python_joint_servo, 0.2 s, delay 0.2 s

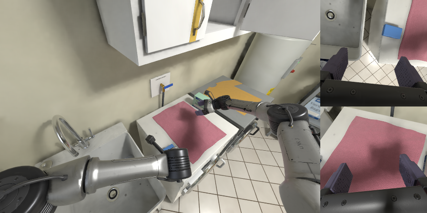R joints 78 72 -115 57 -2 42 -100, 547 -630 158, 69 43 -59, 53 -85 0, 94. L joints 94 -10 -102 104 -114 83 118, 377 -179 256, 43 -8 -90, -3 -100 8, 94. Torso joints 538. Base. Head -36 44. Camera 225 -48 761, 58 -43 -70, -59 -81 0
right.servo_j([1.365, 1.265, -2.007, 1.003, -0.030, 0.739, -1.750])
right.gripper.move(0.094)
left.servo_j([1.649, -0.179, -1.783, 1.817, -1.996, 1.454, 2.055])
left.gripper.move(0.094)
torso.move(0.538)
base.move(0.000, 0.000, 0.000)
head.move(-0.634, 0.770)

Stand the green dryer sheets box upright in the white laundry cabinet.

right.servo_j([1.365, 1.262, -2.007, 0.999, -0.029, 0.741, -1.750])
left.servo_j([1.650, -0.179, -1.783, 1.815, -1.997, 1.454, 2.052])
base.move(0.058, 0.000, -0.077)
